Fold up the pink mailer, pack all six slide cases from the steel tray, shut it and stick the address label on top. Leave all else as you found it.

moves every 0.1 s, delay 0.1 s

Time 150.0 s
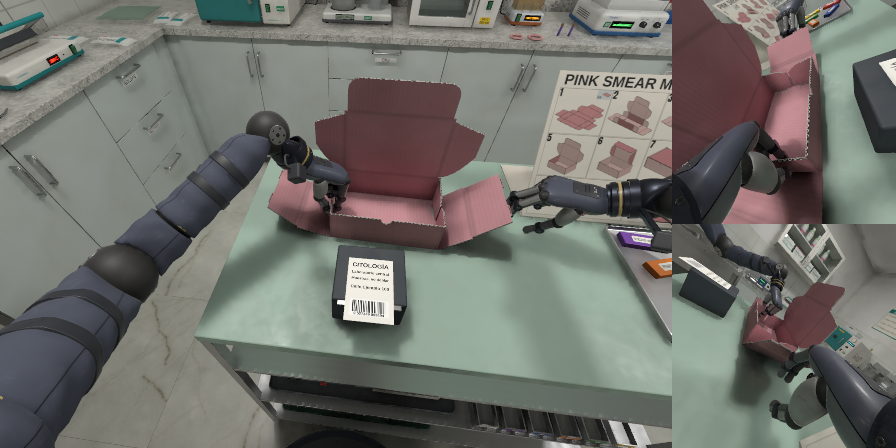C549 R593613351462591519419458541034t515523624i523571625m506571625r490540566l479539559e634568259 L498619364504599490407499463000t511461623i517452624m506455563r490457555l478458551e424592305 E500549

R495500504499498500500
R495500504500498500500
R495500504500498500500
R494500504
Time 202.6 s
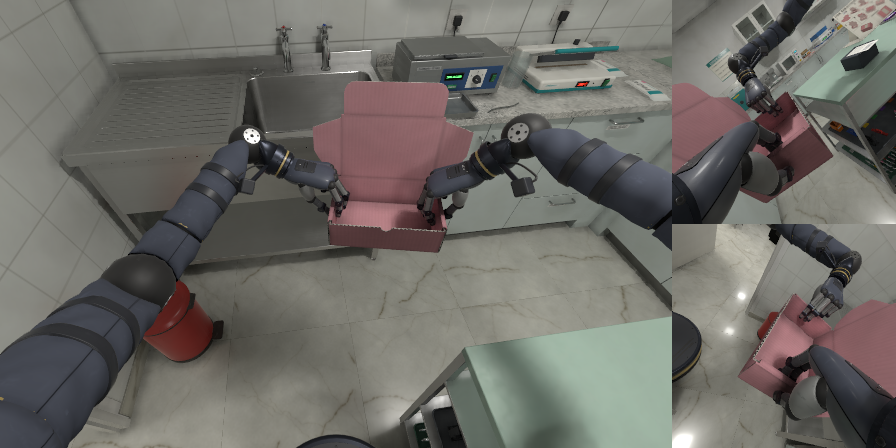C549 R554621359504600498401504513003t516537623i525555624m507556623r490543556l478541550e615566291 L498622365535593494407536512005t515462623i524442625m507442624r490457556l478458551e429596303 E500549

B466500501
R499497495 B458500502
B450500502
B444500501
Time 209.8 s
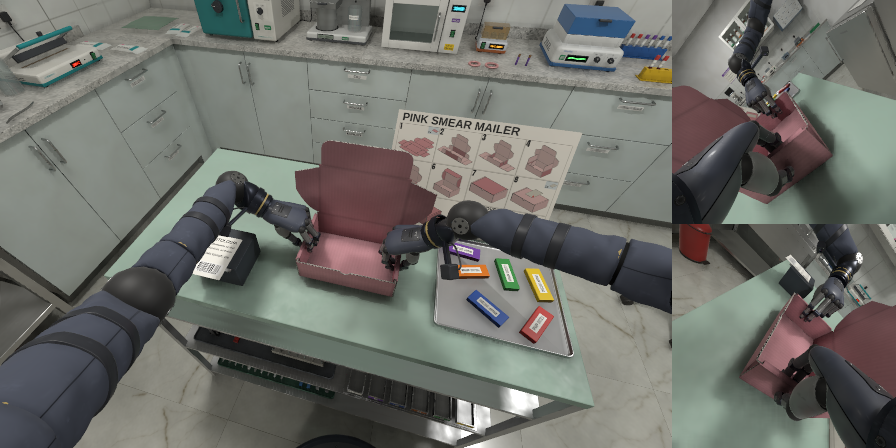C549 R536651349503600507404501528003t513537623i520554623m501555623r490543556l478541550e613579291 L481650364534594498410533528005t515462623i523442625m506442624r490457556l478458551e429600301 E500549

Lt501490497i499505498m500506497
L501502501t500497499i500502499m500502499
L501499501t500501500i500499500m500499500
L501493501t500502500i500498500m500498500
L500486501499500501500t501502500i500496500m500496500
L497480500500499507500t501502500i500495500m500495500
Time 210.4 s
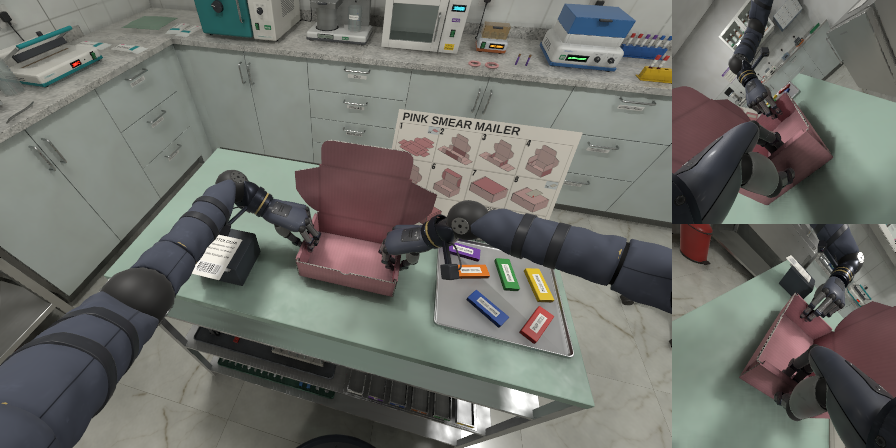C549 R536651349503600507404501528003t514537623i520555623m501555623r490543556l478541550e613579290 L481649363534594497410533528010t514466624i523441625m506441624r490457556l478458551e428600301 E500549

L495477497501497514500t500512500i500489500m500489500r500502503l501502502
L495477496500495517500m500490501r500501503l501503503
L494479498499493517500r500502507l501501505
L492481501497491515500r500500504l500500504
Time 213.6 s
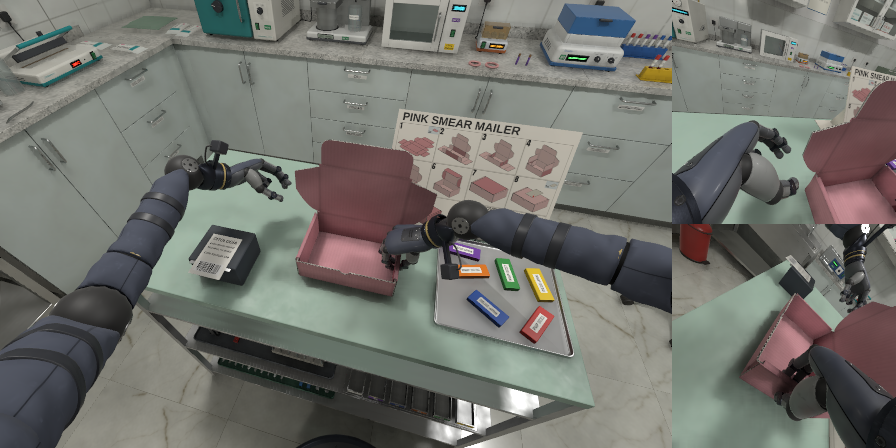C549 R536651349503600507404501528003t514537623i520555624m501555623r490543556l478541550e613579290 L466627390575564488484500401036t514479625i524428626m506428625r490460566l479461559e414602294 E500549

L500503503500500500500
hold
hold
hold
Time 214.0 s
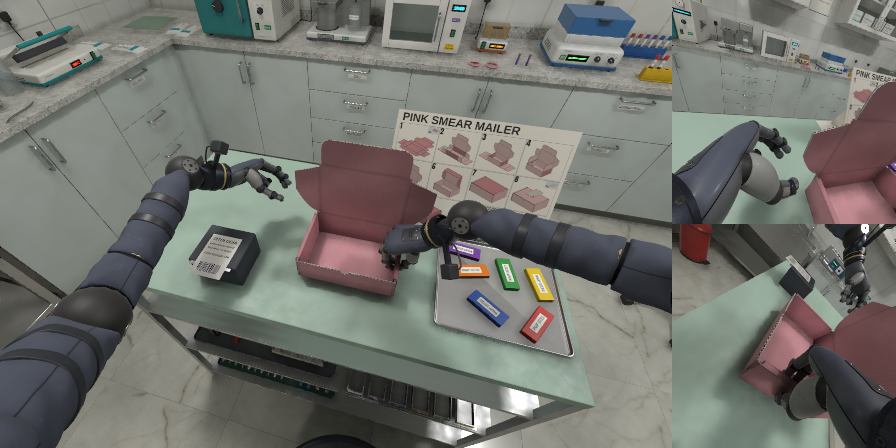C549 R536651349503600507404501528003t514537623i520555624m501555623r490543556l478541550e613579290 L466627390576564488484500401036t514479625i524428626m506428625r490460566l479461559e414602294 E500549

hold
L500503503
L499504504
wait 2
L515502499
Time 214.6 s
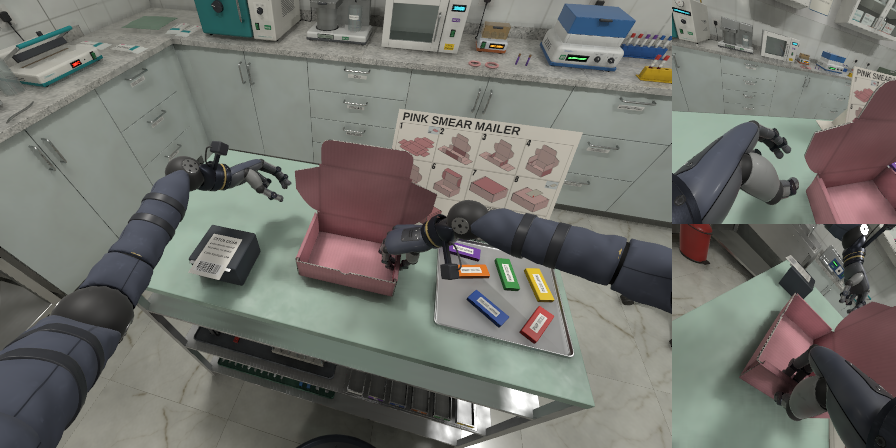C549 R536651349503600507404501528003t514537623i520555624m501555623r490543556l478541550e613579290 L466628391576564488484500401036t514479625i524428626m506428625r490460566l479461559e415602294 E500549

L527503495
L522503490500499500500
L509501486500498500500
L502502483499495500500
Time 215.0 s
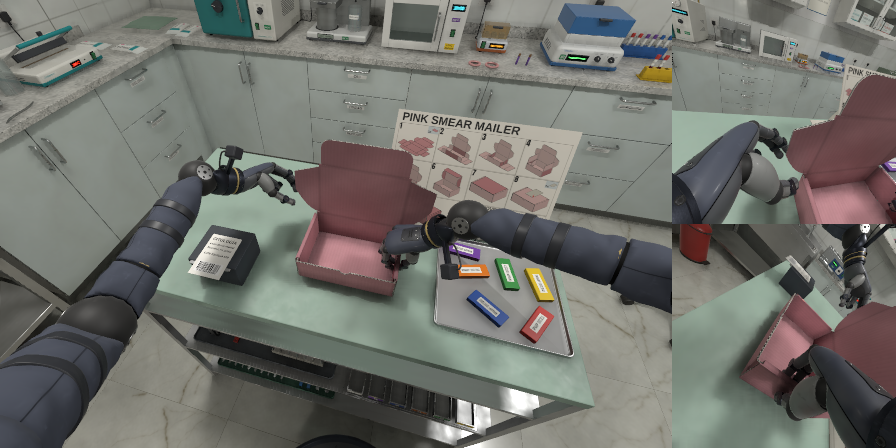C549 R535651349503600507404501528003t514537623i520555624m501555623r490543556l478541550e613579290 L473628386576565489485500401036t514479625i524428626m506428625r490460566l479461559e415605292 E500549

L501503481499493500500
L503503480499493500500i500501499
L504504480499492500500i500503499
L507504480500491500500
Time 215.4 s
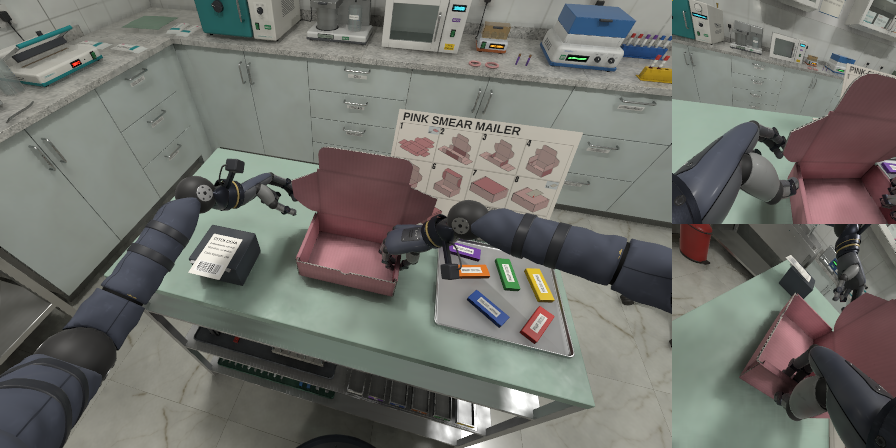C549 R536651349503600507404501528003t514537623i520555624m501555623r490543556l478541550e613579290 L474628378576565497496500400037t514479625i524425626m506428625r490460566l479461559e410611282 E500549

L511504480500491500500i500505499
L514503483499491499500i500505499
L517502487499490499500i500506499
L520500493500490500500
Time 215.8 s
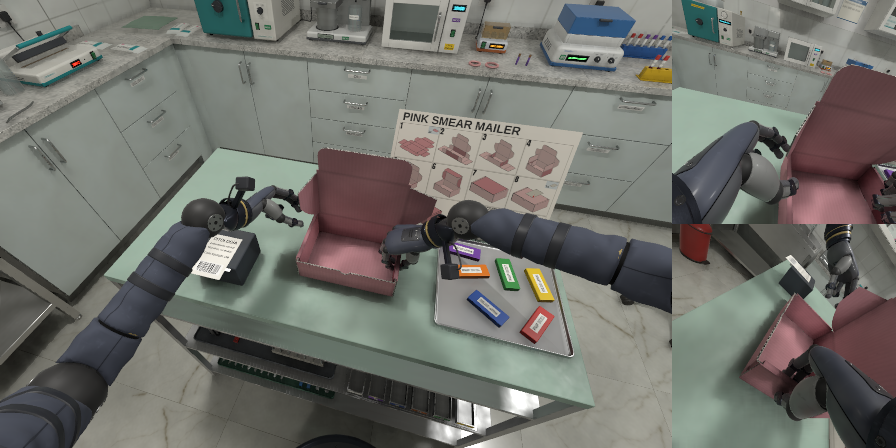C549 R536651349503600507404501528003t514537623i520555624m501555623r490543556l478541550e613579290 L479629369576564508511500401037t514479625i524425625m506428625r490460566l479461559e408616273 E500549

L522499498500490500500i499506500
L523499501499490500500i499506500
L524500503499489500500
L525502505499487500500e536512498
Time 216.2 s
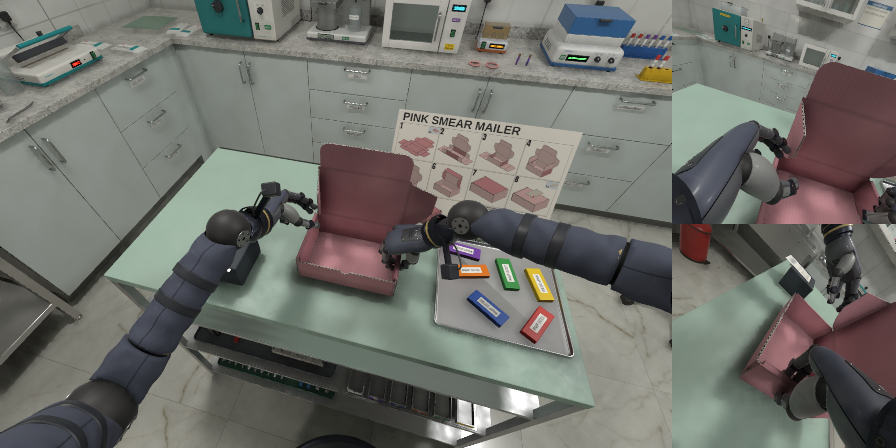C549 R536651349503600507404501528003t514537623i520555624m501555623r490543556l478541550e613579290 L487627368574564520526500404035t514479625i523429625m506428625r490460566l479461559e418623269 E500549

L521502507500487501500e531508500
L505501504500497501500i501501500e502499503
L487501501499509500500i501499500
L474501501499515500500
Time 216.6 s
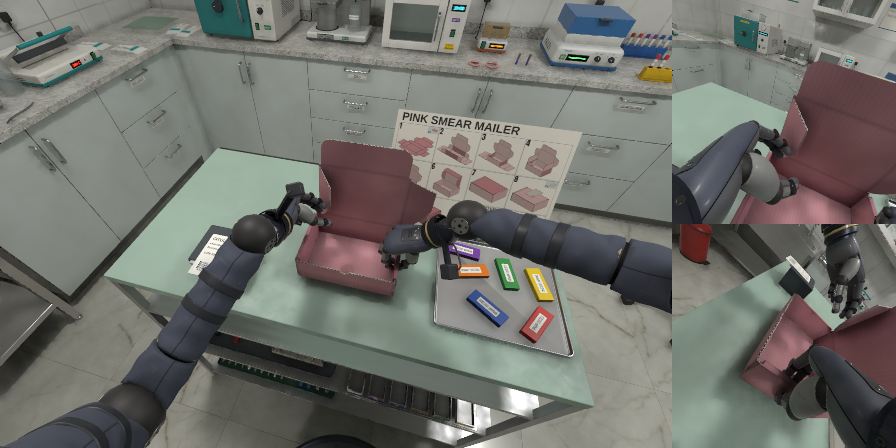C549 R535651349503600507404501528003t514537623i520555624m501555623r490543556l478541550e612579291 L491627369571564527536500407034t514479625i523432625m506428625r490460566l479461559e426626269 E500549

L469501502500515500500i500498500
L468501504500513500500i500497500
L469500507500511500500
L465498505499510500500
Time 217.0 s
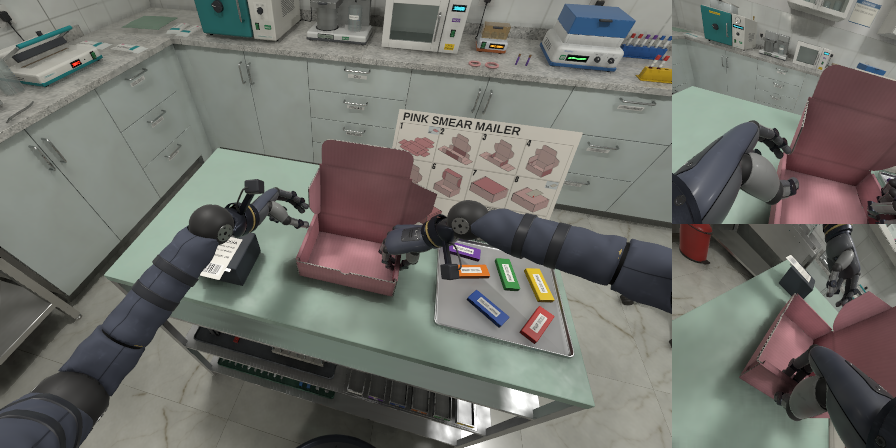C549 R536651349503600507404501528003t514537623i520555624m501555623r490543556l478541550e613579290 L479627368575565512516500401035t514479625i524429625m506428625r490460566l479461559e409618271 E500549

L464497502499508500500
L476498502
hold
hold
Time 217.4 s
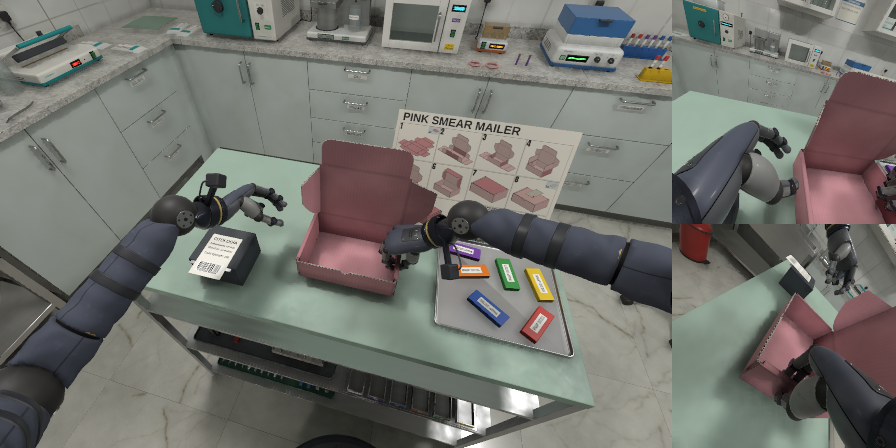C549 R536651349503600507404501528003t514537623i520555624m501555623r490543556l478541550e613579290 L467625368576565505507500400036t514479625i524428625m506428625r490460566l479461559e398611270 E500549

hold
hold
L500502502
R500501502500500500500
hold
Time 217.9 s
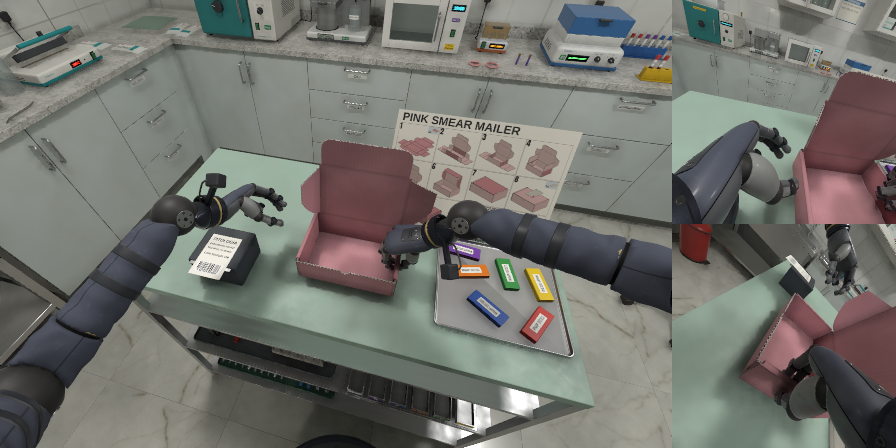C549 R536651349503600507404501528003t514537623i520555624m501555623r490543556l478541550e613579290 L467625368576565505507500400036t514479625i524428625m506428625r490460566l479461559e397611270 E500549

hold
Rt505537479i500481491
hold
R500500499500500500500
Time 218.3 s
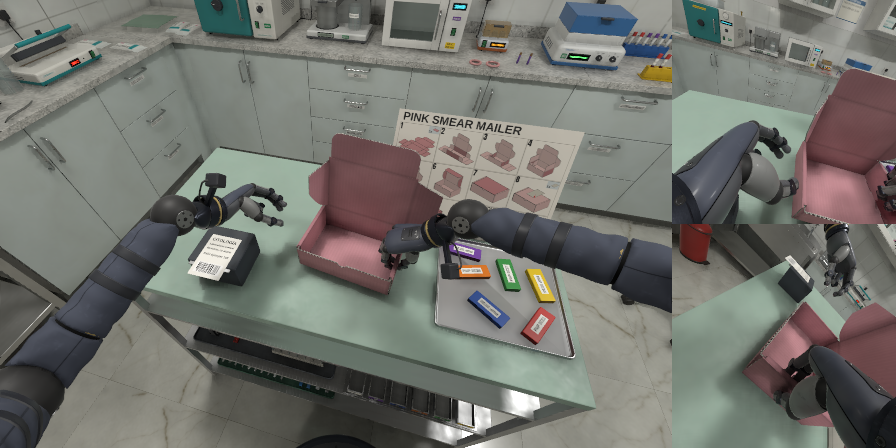C549 R535651349503600508404501528003t515538623i520556624m501554623r490543556l478541550e613579289 L467626367576565505507500400036t514479625i524428625m506428625r490460566l479461559e397611269 E500549

hold
R500500500
hold
R500501500t501532484i495485493m504487493 L499500500500501500500t501497500i500503500m500503500
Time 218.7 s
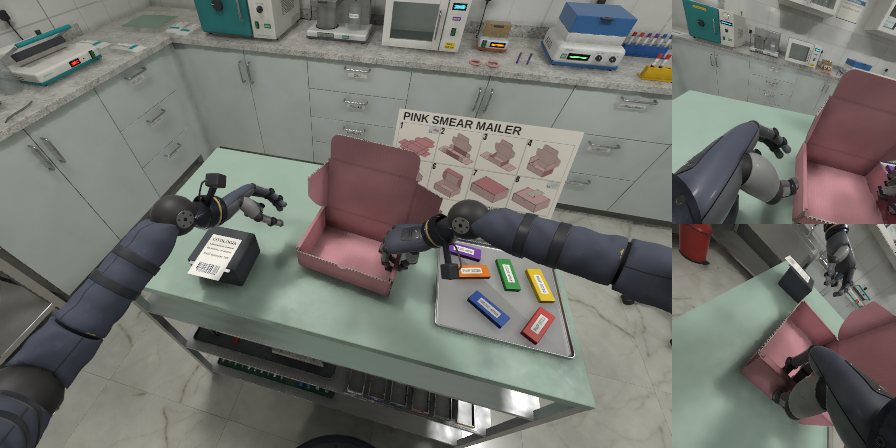C549 R535651349503600508404501528003t518537624i525555624m501553623r490543556l478541550e613579289 L467626367576565505507500400036t514479625i524428625m506428625r490460566l479461559e397611269 E500549

R502506499499500500500t500513496i498494498m502496498 L496501499501507502500t501492499i500502500m500503499
R504512498499501499500t500499500i501500500m499500500 L493503499502514505500t500498500m500502500
R504509498499501499500t500498500i501502500m498501500 L490503500503517507500i500501500
R504501497t500497500i501503500m498502500 L490501501503518507500t500502500
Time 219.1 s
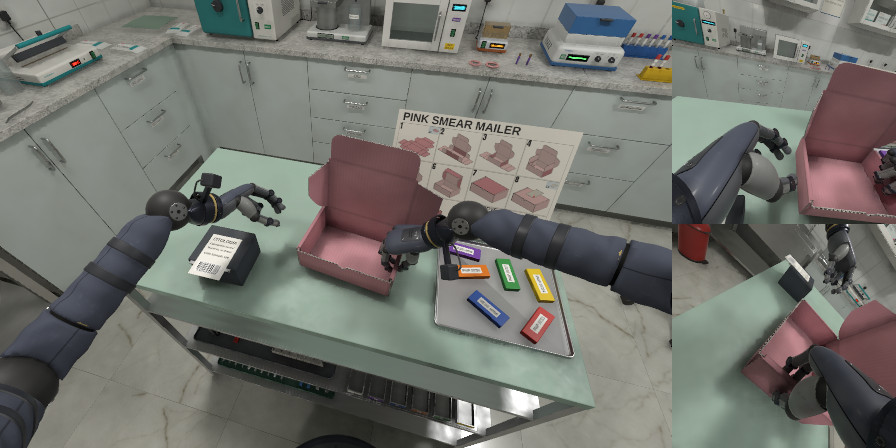C549 R536652349503600508404501529006t518535624i525557625m502555623r490543555l478541550e613579290 L465626367573568496493502400029t515474624i524430625m506431625r490460566l479461559e396608272 E500549

R505481498t500497500i500504500m499504500 L493500501503518507500
R506461498499498500500t499488500i500512500m499514501r500498504l500500503 L493500500503517507500
R513459493499493500500t498481500i500519500m501521501r500499504l501499503 L492500498503517508500
R521469488499488500500i499516500m503517501r500498507l501498505 L491501498503518508500
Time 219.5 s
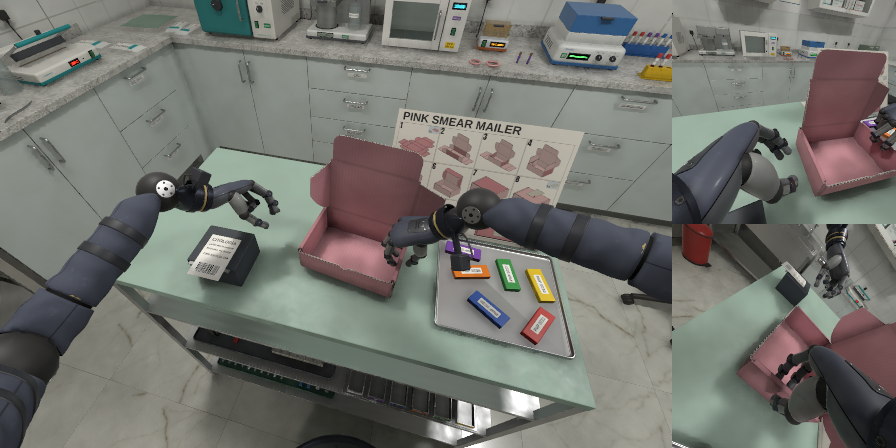C549 R538641347503600506403502526024t517527624i526566625m500565624r490542558l478541552e615576288 L461627366562576481467504406030t515476624i524431625m506431625r490460566l479461559e395604277 E500549

R528483487498484501500m503510501l501499503 L493501498503518507500
R531495487498482501500i498503500m504503500r500500503l501498503 L496500499504517506500
R533501487498482500500m503501500r500500502l501499503 L496500499505517506500
R533500486498482500500r500500502e509495489 L496500497505517507500
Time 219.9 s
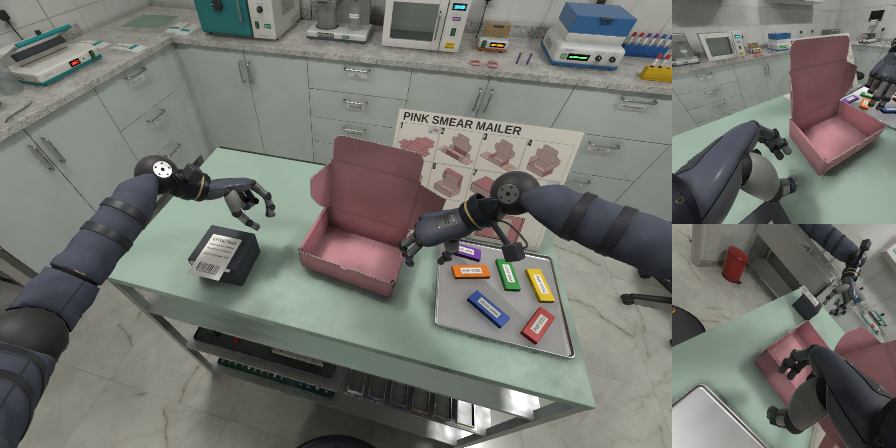C549 R550635341501600505400501502050t515514624i524579625m504579625r490541564l479539557e622572282 L457627365547583471443504418030t515476624i524431625m506431625r490460566l479461559e398600284 E500549

R532500486498482500500m501501500r500500502e507494492 L497500496506517506500
R532501486498482500500l500500501 L499499496507517505500
R532504485498482500500 L501500495508516505500
R531508484498481500500 L503500495509516504500
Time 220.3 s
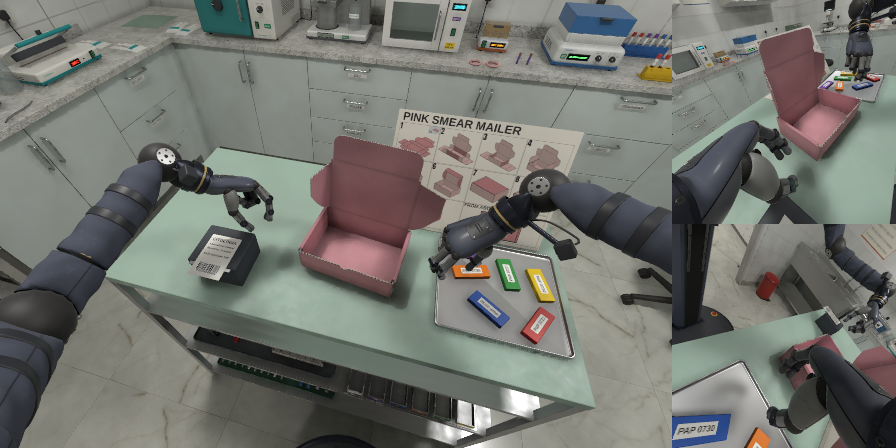C549 R565635335500600503403501475051t515514624i523579625m506579625r490540566l479538559e625570278 L456628363532590469423506436030t515476624i524431625m506431625r490460566l479461559e400596289 E500549

R532513485498481499500l500501501 L503500494509516504500
R533517486498482499500 L503500494509516504500
R533521486499482499500 L504501494509516503500
R530523485499483499500 L505502494509516503500
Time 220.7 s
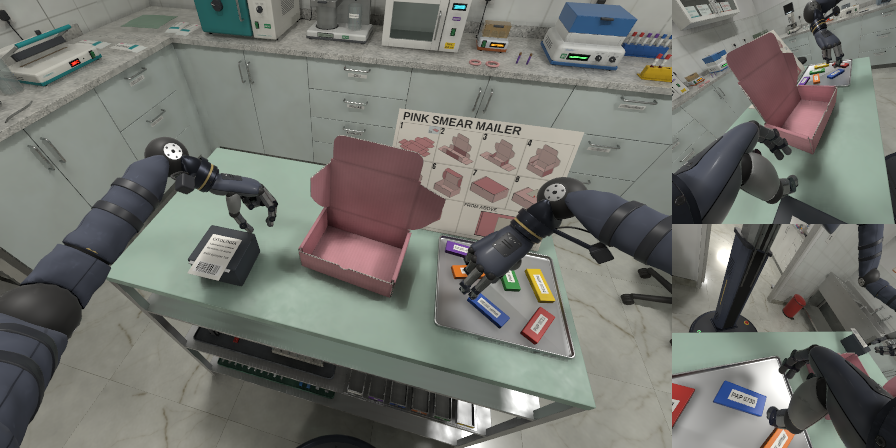C549 R577640330500600501412500452051t515514624i523579625m506580625r490541566l479539560e626571275 L457628361521595475411508455030t515476624i524431625m506431625r490460566l479461559e401595290 E500549

R519515490499489500500 L505502494510516503500
R507505496 L505501493510516503500
L505501493510516503500
R499500500500500499500 L506501493510516502500
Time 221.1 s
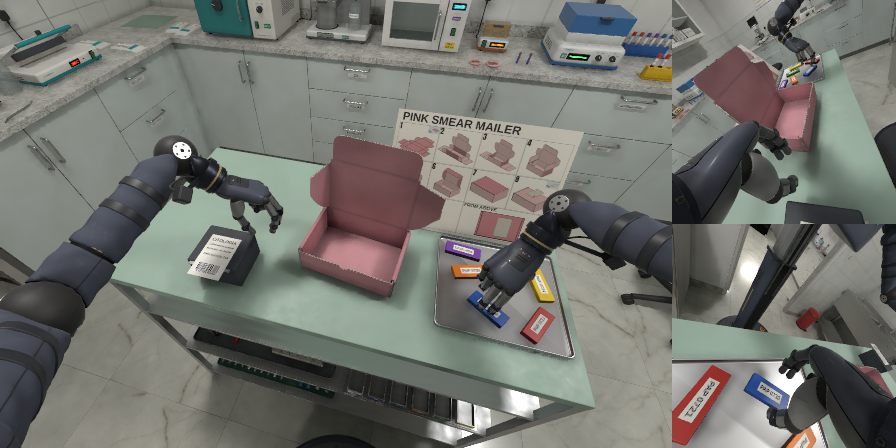C549 R586647325499600500421500438051t515514624i523579625m506580625r490541566l479539560e626573274 L459629358510599487402508482030t515476624i524431625m506431625r490460566l479461559e402595291 E500549

L506501493509516502500
L505502493509515503500
L503501496506510502500
hold
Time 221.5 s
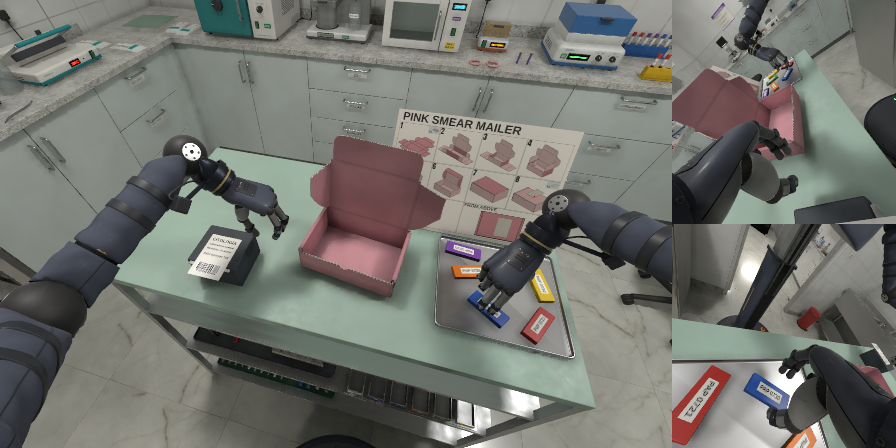C549 R586647325500600500421500438051t515514624i523579625m506580625r490541566l479539560e626573274 L461629356505600499400505506030t515476624i524431625m506431625r490460566l479461559e402595291 E500549

L500500500
hold
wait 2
L500499499
R500499498 L500498498
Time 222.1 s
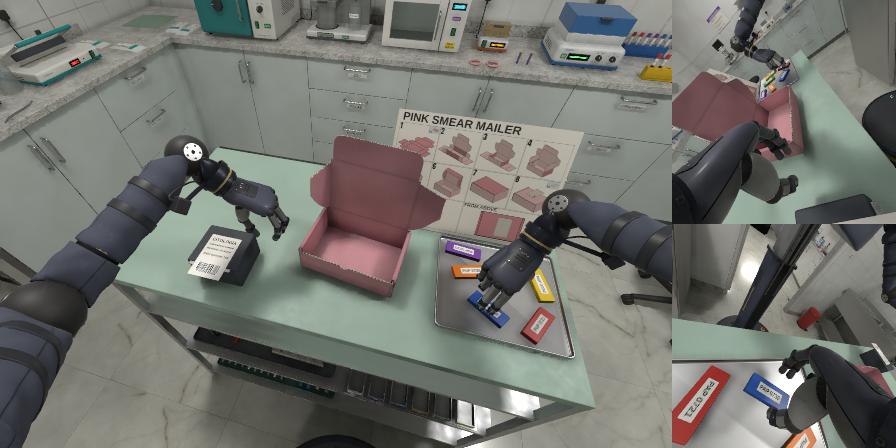C549 R585647325500600500421500438051t515514624i523579625m506580625r490541566l479539560e626573274 L461630356505600500400505507030t515476624i524431625m506431625r490460566l479461559e403595291 E500549

R500499497 L499498497
hold
hold
hold
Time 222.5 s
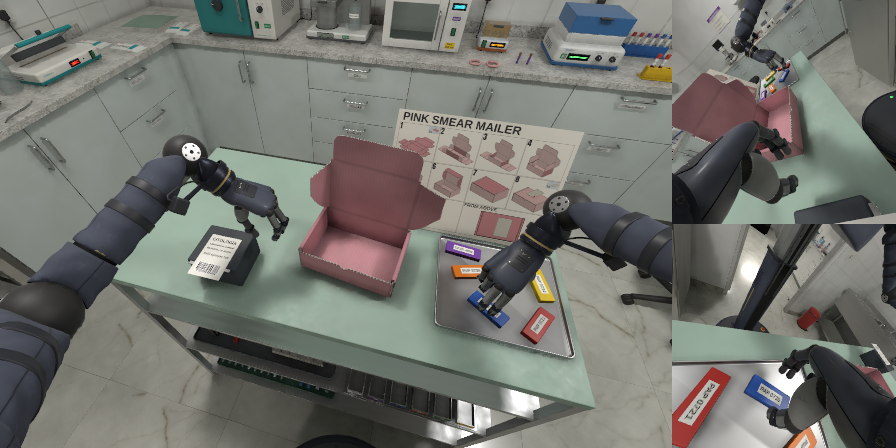C549 R586646325500600500421500438051t515514624i523579625m506580625r490541566l479539560e627572274 L461629355505600500400505507030t515476624i524431625m506431625r490460566l479461559e402595291 E500549

R500512499500501500500t500501500
R499523498500502500500t500506500i500498500m500498500r500500499l500500499e497506502
R499524498500502500500t500501500i500500501m501500500r500499500l501500500e496506504
R500517500500501500500t500507500i500497501m500497500r500500499l500500499
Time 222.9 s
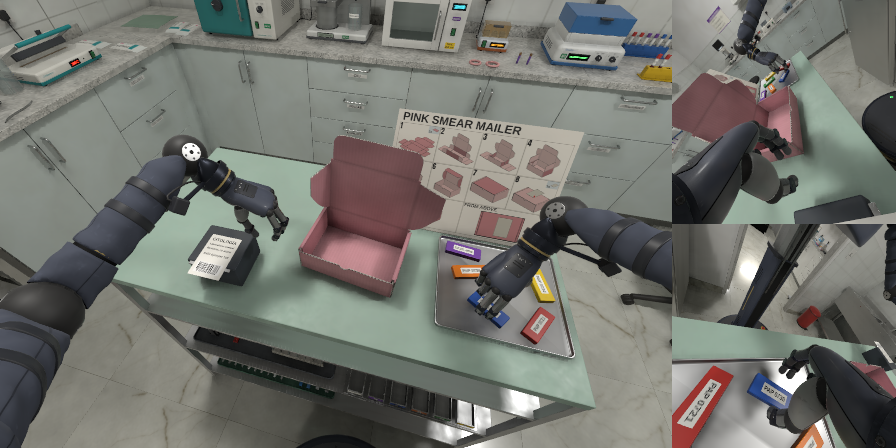C549 R585651324500600500420500440049t515515624i523579625m506579625r490541566l478539560e626574274 L461629355505600500400505507030t515476624i524431625m506431625r490460566l479461559e402595291 E500549

R500510500t500498500i501500500m500500501r500500501l500499500
hold
Ri500501500m500501500l500500501
hold
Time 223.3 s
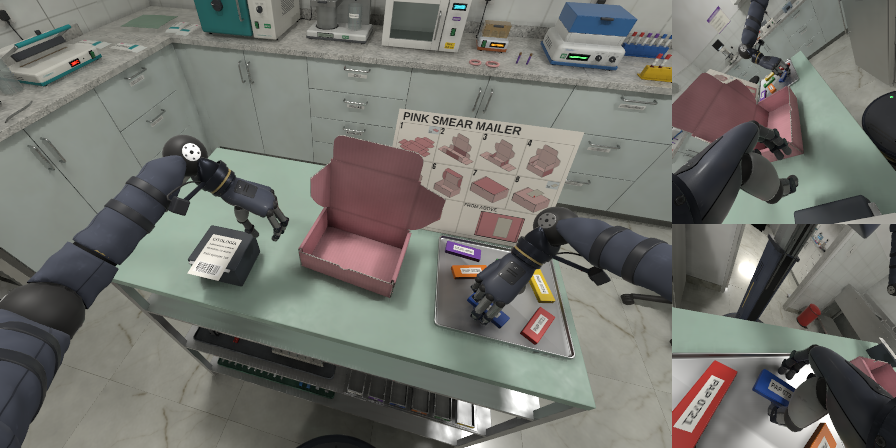C549 R585656324500600500420500440047t515517624i524578625m506578626r490540566l478539559e625576275 L461629355505600500400505507030t515476624i524431625m506431625r490460566l479461559e402595291 E500549

Rt500504500i500496500m500495499
Rt500508500i500492500m500492500
Rt500511499i499495499m500495499r500500499l501500499
Rt500501500i500497500m500498500l501500500
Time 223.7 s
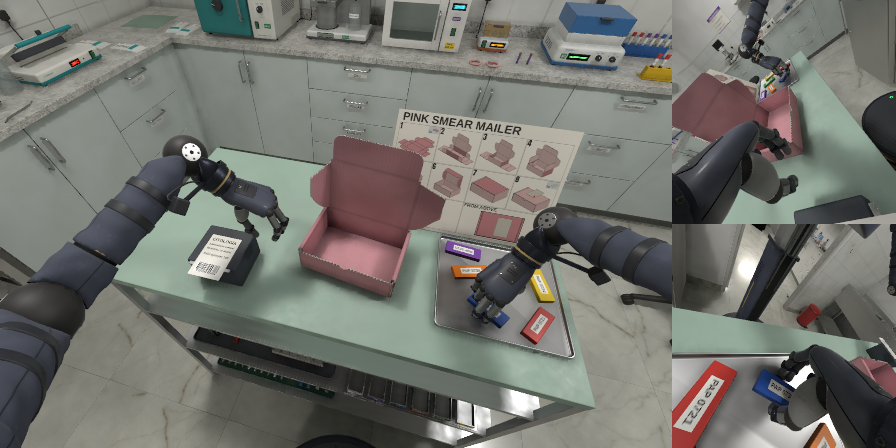C549 R585656324500600500420500440037t515521624i524573625m506572625r490540566l478539560e625576275 L461629355505600499400505507030t515476624i524431625m506431625r490460566l479461559e402595291 E500549

Rt500502500i500495500m500496500
Ri500496501
Rt500503500i500497500
R501500501t501512498i499494499m500496499l500500499
R501499501t502527492i498487496m500489496r500500497l500500497
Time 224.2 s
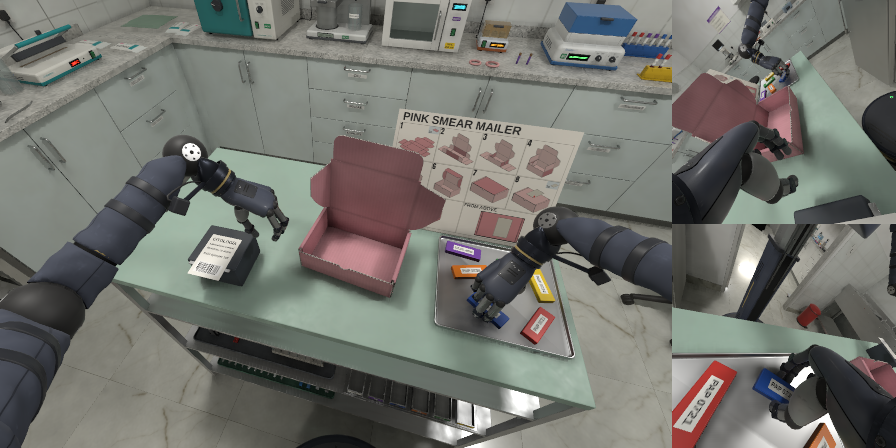C549 R585656324500600500420500440032t515522624i524569626m506569625r490540566l479539560e625576275 L461629355505600500400505507030t515476624i524431625m506431625r490460566l479461559e402595291 E500549

R500494500t504537485i498481494m499483493
R499487500t503533487i498483494m499484493r500500497l501500497
R493475503500503500500t503531489i498482494m499483494r500500497l501501497
R485466506500506500500t503527491i498484495m500485495
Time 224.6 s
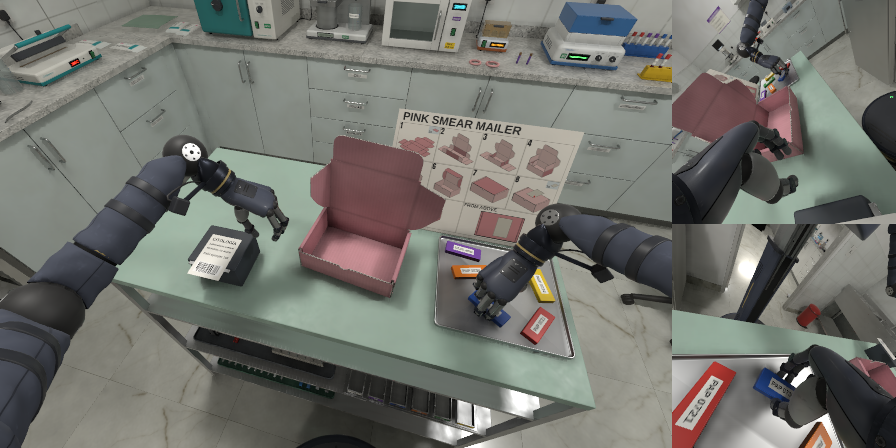C549 R585654324500600500420500440028t515526624i524569626m506569625r490540563l479539557e625575275 L461629355505600499400505507030t515476624i524431625m506431625r490460566l479461559e402595291 E500549

R473470513500510500500t502524493i499486497m500488496r500500497l500500498
R463479519500513500500t501519495i499489498m500491497l500500498
R457485521500515500500t501514497i499491498m499493498r500501497l500500498e490499517
R455486522500516500500t501511497i499494498m500495498l500501498e489499518
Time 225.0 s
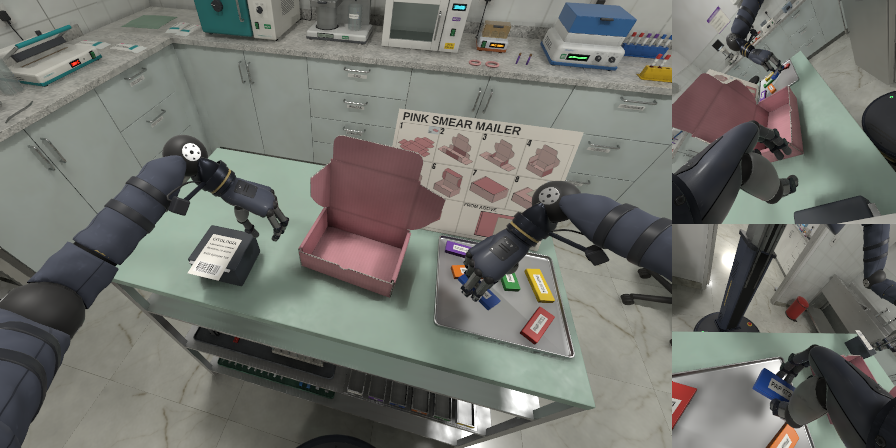C549 R574642330500600500412500452029t515525624i524568626m507569625r490540559l479540554e625572277 L461629355505600500400505507030t515476624i524431625m506431625r490460566l479461559e402595291 E500549

R454488522500516501500t501508498i499495499m500496499e487501519
R454491522500516501500i500496499r499501499l500501499
R454492522500516500500t501513497i499494498m499495498
R454492522501517500500t502519495i499490497m499491497r499502499l500501500
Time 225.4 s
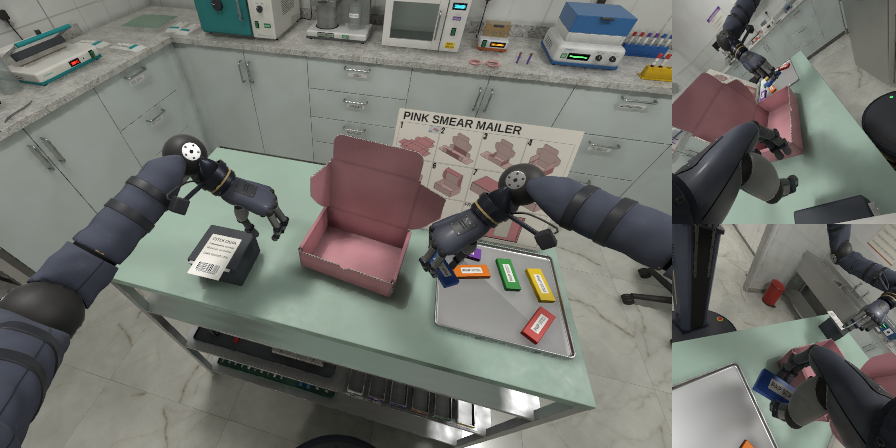C549 R555636339500600500403500475030t515524624i524568626m507569625r490541557l479541552e619572285 L461629355505600499400505507030t515476624i524431625m506431625r490460566l479461559e402595291 E500549

R455493522501517500500t502522494i499489497m500490496
R457496520501516500500t502525493i499488497m500489496e480499520
R457499520501516500500l500500499e478499520
R455500521501517500500e474500521
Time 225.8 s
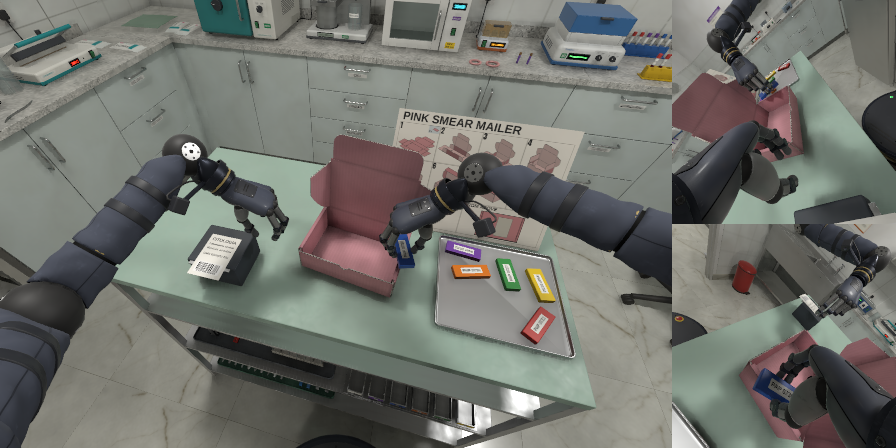C549 R535634349501600500400501499029t515524624i524568625m507568625r489543556l478542552e610573294 L461629355505600500400505507030t515476624i524431625m506431625r490460566l479461559e402595291 E500549

R454501521500517501500t502522494e471501521
R454502522501516501500t502520494i498489497m499491497e468501521
R456504522501516500500t502519495i499490498e466501520
R461504520501516500500t502517496i499491498m500492498e468500517
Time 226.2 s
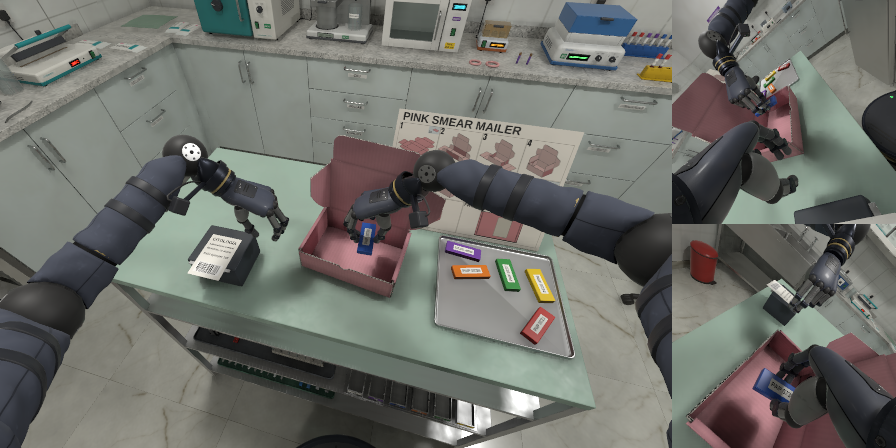C549 R515634358500600500403500524029t515524624i524568625m506568625r489543556l478542551e597573304 L461629355505600500400505507030t515476624i524431625m506431625r490460566l479461559e402595291 E500549

R477502513501510500500e480499510
R493501504t501516496i499492498m500493498
Rt501514497
Rt501513497i499493498m499494498
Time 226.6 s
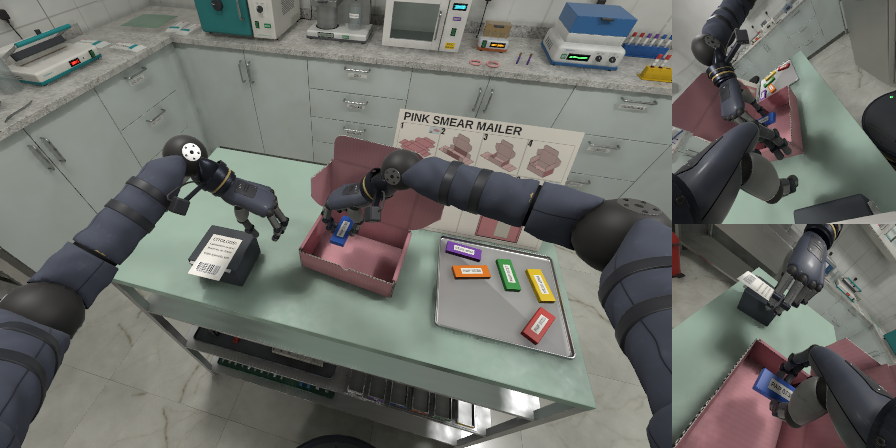C549 R504635364500600500408500538029t516524624i524568626m507568625r489543556l478542551e589573308 L461629355505600499400505507030t515476624i524431625m506431625r490460566l479461559e402595291 E500549

R501500500t501512497
Rm500495498
R500508500t501514497m500494498
R501521499t501518495i499492498m500493497
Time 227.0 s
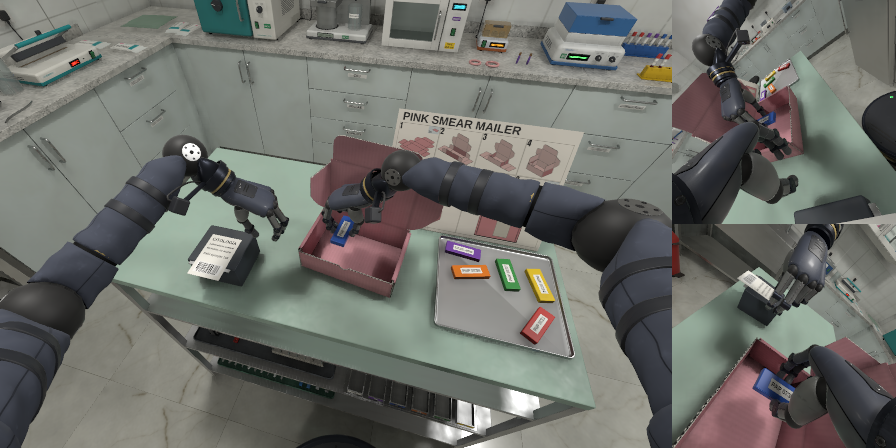C549 R504635364500600500407500538030t515524624i524568625m506568625r489543556l478542551e588573308 L461629355505600500400505507030t515476624i524431625m506431625r490460566l479461559e402595291 E500549

R502530498t502520495i499490498m500491497
R501532499500501500500
R500529499t502520495m499491497
R499524499t502519495
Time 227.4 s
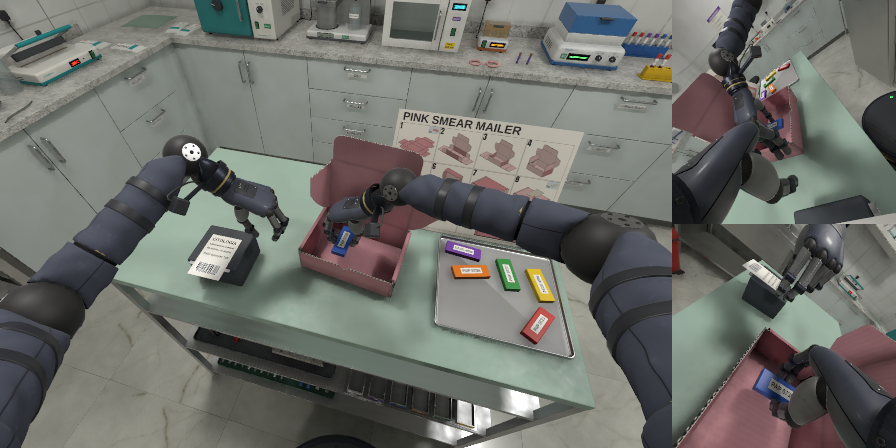C549 R504647363500600500408500539029t515524624i524568626m507568625r489543556l478542551e586579307 L461629355505600500400505507030t515476624i524431625m506431625r490460566l479461559e402595291 E500549

R500518499t501517495i498491497m499492497
R501514499t501516496i499492498m500493498e497504500
R501509500t501515496
Rt502518496i499491498m500492498
